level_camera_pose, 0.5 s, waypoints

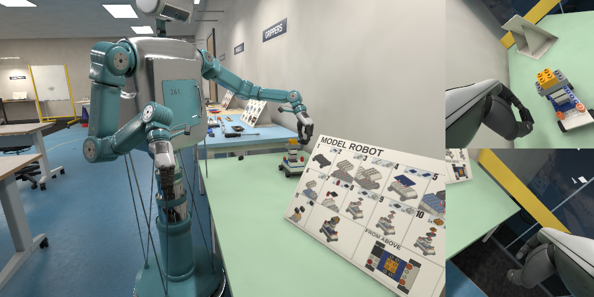R -157 291 639, 0 100 -1, 22 -1 -98, 15, tips 15 26 124, 15 68 125, 7 44 74. L 388 308 1208, 0 100 0, -40 0 92, 15, tips 15 -25 124, 17 -65 125, 6 -45 63. Base. Camera 458, -1 27 96, 100 4 0
R461573410500600499522499402015t500500500i500500500m500500500 L597577552500600500460500592015t500500500i500500500m500500500 B500500500

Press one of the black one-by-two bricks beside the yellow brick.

R461573410500600499522499402014 L593564547501600500476500597000t502479494i501520493
